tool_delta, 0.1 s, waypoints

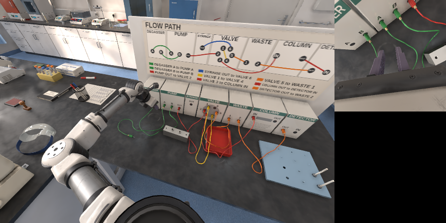R -76 543 608, 32 87 38, 75 1 -66, 26. Base. Head -8 44. Camera 659, 0 69 72, 100 0 0

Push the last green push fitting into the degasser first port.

R470493483490500517500 B500500500 E504500
